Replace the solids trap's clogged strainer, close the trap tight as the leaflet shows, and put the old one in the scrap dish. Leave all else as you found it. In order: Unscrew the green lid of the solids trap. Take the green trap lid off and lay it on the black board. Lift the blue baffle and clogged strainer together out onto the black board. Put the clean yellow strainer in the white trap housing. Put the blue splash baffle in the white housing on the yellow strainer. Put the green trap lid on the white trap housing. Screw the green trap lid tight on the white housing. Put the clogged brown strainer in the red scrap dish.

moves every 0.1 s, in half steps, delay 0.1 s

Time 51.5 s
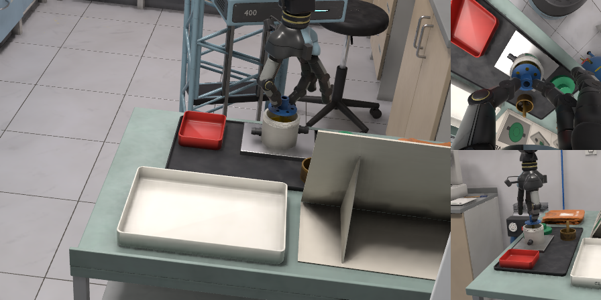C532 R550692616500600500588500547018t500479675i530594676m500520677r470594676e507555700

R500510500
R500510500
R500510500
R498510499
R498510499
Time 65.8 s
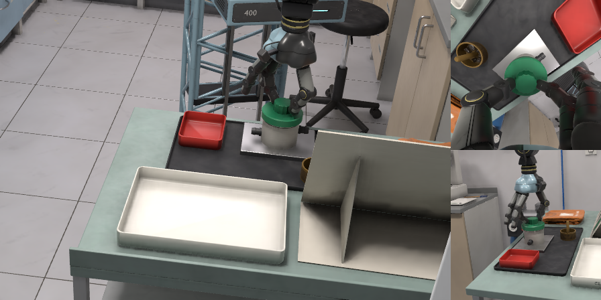C532 R550695617500600500439500579036t500469675i530595676m500528677r470598675e557549703

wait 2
Rt500516495m500476492
Rt500503499m500495499
Rt500499500m500500501
Rm500500499
Rt500499500m500500499
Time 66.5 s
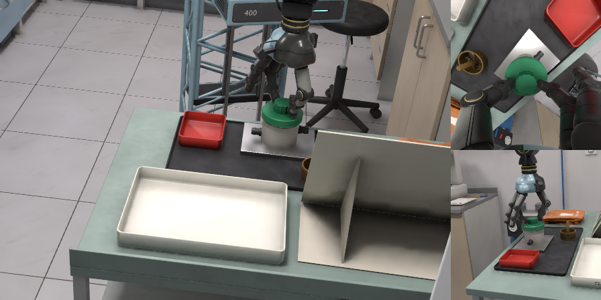C532 R550695617500600500445500584040t500468675i530595676m500531678r470598675e558549703

R498500499500494500500t500499500m500500499
R500500500500472500500t500496500m500503500
R500500500500446500500t500493500i500513493m500506500r500512493
R500500500500426500500t500493500i500517491m500506500r500516490e467496500
R500500500500412500500t500496501i500521487m500504501r500516490
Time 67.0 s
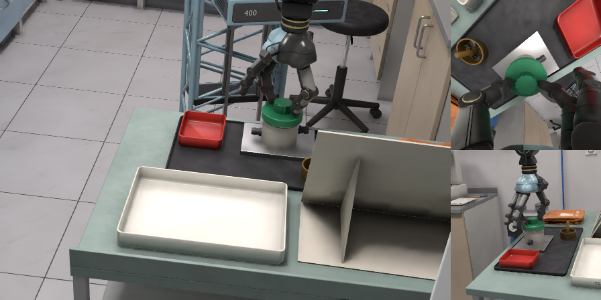C532 R550695616500600500424500565049t500463675i530601674m500535677r470603673e556549703

R499498502500406500500i500516489r500514490
R502500501500404500500i500512490r500512491
R502500501501406498500i500509493m500499500
R500500500501406498500r500505496
R498500499501406498500
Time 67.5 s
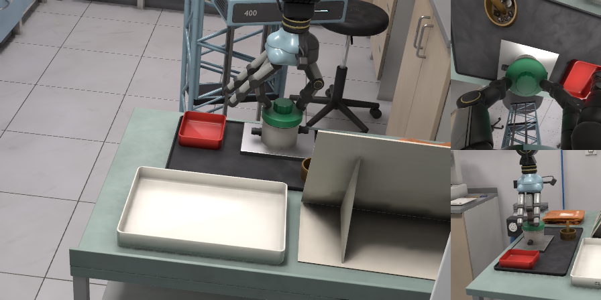C532 R550695617500600500402500482054t500460676i530623658m500538678r470622659e547548703

R499500502500406500500i500501499r500502498
R500500500500406500500
R502500501501406498500e460502497
R500500500501406498500
R498500499500406500500
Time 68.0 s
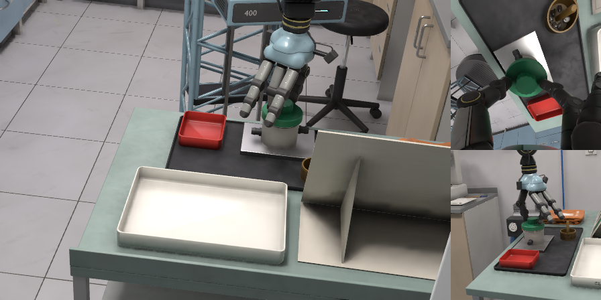C532 R550695617500600500453500412054t500460676i530625657m500537678r470624657e538549702

R502500501500406500500
R502500501501406498500
R498500499501406498500
R498500499500406500500
R502500501500406500500e460508495
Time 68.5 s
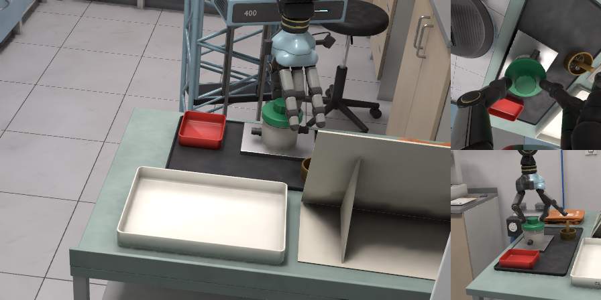C532 R550695616500600500540500408054t500460676i530625657m500537678r470624657e529550701

R502500501500406500500
R498500499500406500500
R500500500502406501500
R500500500502406501500
R500500500501406498500e452516493
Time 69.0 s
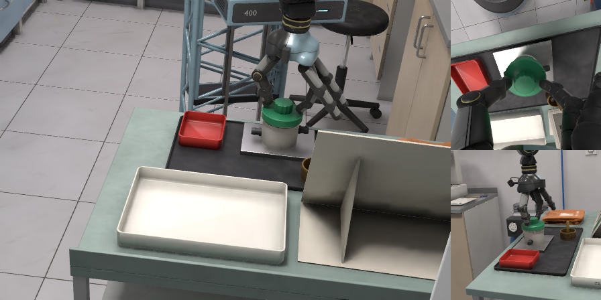C532 R550695617499600500597501475054t500460676i530625657m500537678r470624657e519552700

R500500500501406498500
R498500499500406500500
R500500500500406500500
R502500501500406500500
R500502500500414500500e453522492
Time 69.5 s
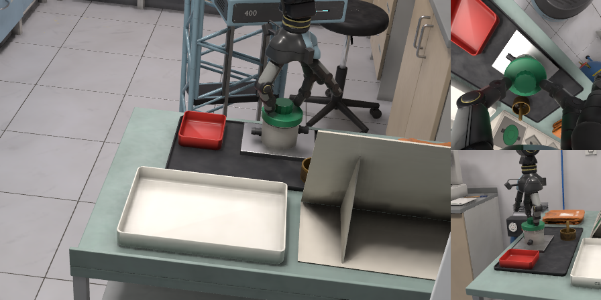C532 R550695617500600500580500560054t500460676i530625657m500537678r470624657e507556699

R500500500500428500500
R500500500500452500500
R502500501500480500500
hold
hold
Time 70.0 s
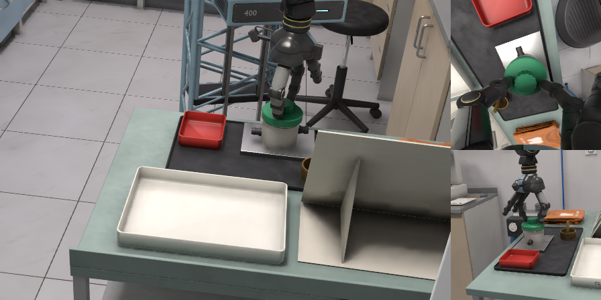C532 R551695617500600500544500590054t500460676i530625657m500537678r470624657e498560697

Rt500501500
R498500499t500504500m500496500
R498502499t500508500m500492500
Rt500511500m500490500
R500500500500504500500t500504499i500499501m500496499
R500500500500526500500t500511497i500495504m500484495r500495504
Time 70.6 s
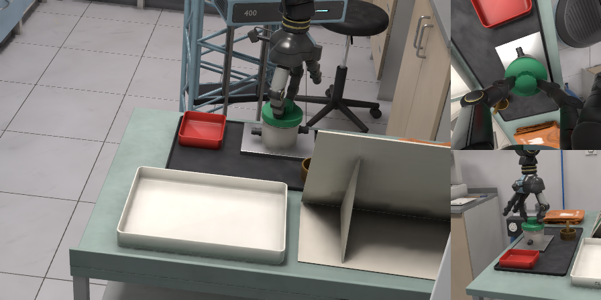C532 R550695617500600500545500589040t500467676i530625657m500531678r470624657e498560697

R500500500500552500500t500520493i500493506m500470488r500493506
R500500500500576500500t500526490i500493506m500461483r500493506
R500498500500590500500i500492506r500492506
R500498500500594500500t500526490i500492506m500461483r500492506
R500498500500594500500i500492506r500492506
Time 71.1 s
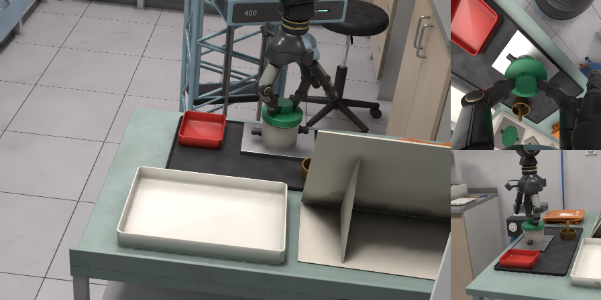C532 R550695617500600500589500546036t500469675i530616664m500528677r470615664e506557698

R502498501500594500500i500492505r500492505
R502498501499594502500i500492505r500492505e539486507
R502498501499594502500i500492505r500492505
R502498501500594500500i500492505r500492504
R502498501498594499500
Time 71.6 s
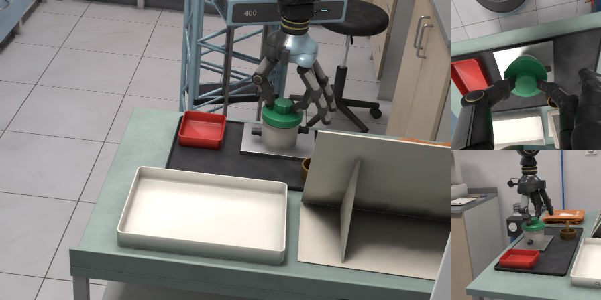C532 R550695617500600500591500460036t500469675i530604672m500528677r470604672e517553700

R502498501499596502500
R502498501499596502500i500499500r500495502
R503498499500594500500
R502498501500594500500
R503498499500594500500i500498501
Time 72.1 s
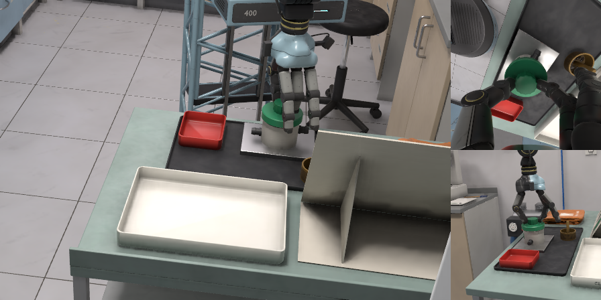C532 R550696617500600500525500403036t500469675i530599675m500528677r470596676e528550701

R503498499500594500500
R503498499500594500500e530496503
R503498499499594502500
R503498499499596502500
R503498499500596500500
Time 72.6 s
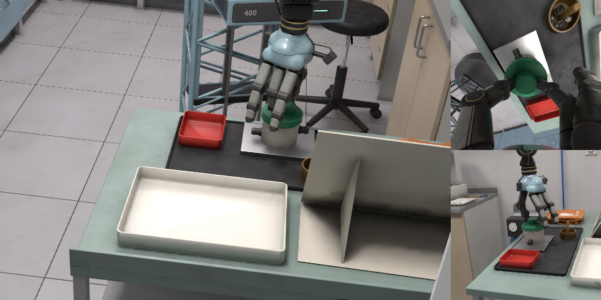C532 R550696617500600500440500420036t500469675i530597676m500528677r470595676e537549702

R501498498500594500500
R501498498500594500500
R501498498500594500500e528500502
R501498498500594500500
R501498498499594502500
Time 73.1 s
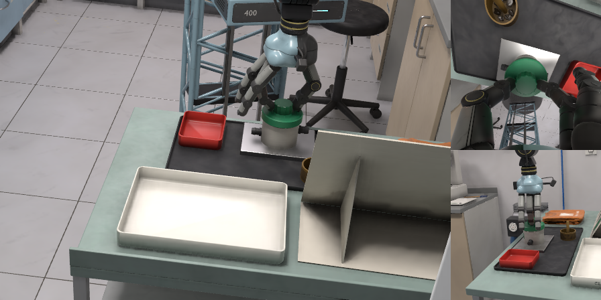C532 R550696617500600500400500498036t500470675i530597676m500528677r470595676e546549702

R501498498499594502500
R501498498500594500500
R501498498500586500500
R501498498500574500500
R499498497500548500500e511502501
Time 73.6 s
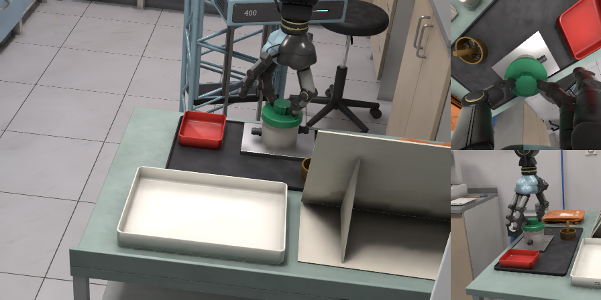C532 R550696617500600500433500574036t500470675i530597676m500529677r470595676e556549703

R498498499500520500500
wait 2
R500496500t500518494i500499500m500471490
Rt500505499i500499500m500491498
Rt500499500i500501500m500499500
R498496499i500501500m500500499
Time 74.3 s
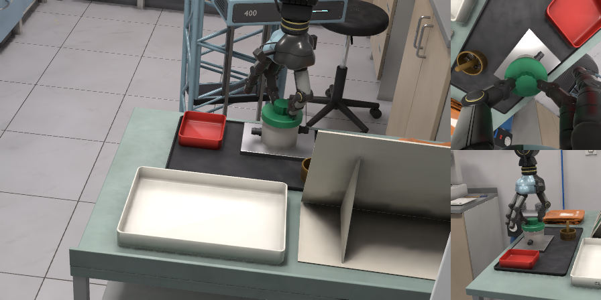C532 R550696617500600500445500583037t500469675i530596676m500529678r470595676e557550703

Rt500499500m500500499
R500498500500496500500m500500499
R500500500500474500500t500497500m500502500
R500500500500446500500t500493500i500510494m500506500r500511494
R500500500500424500500i500515491m500506500r500517491
